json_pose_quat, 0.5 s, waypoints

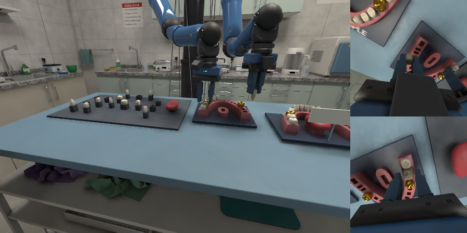R 549 140 974, 0 0 -100, -18 -98 0, 32. L 540 310 1017, 0 0 -100, 40 -92 0, 18. Base. Camera 1162 164 1151, -90 -21 -38, -23 97 0
{"right": {"position": [0.549, 0.140, 0.974], "rotation": [0.000, -0.996, 0.088, -0.001], "gripper": 0.032}, "left": {"position": [0.540, 0.310, 1.017], "rotation": [0.001, 0.979, 0.204, 0.000], "gripper": 0.018}, "base": [0.000, 0.000, 0.000]}

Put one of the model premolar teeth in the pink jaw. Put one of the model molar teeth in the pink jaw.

{"right": {"position": [0.549, 0.116, 0.996], "rotation": [0.003, -0.992, 0.123, 0.002], "gripper": 0.036}, "left": {"position": [0.529, 0.290, 1.017], "gripper": 0.000}}
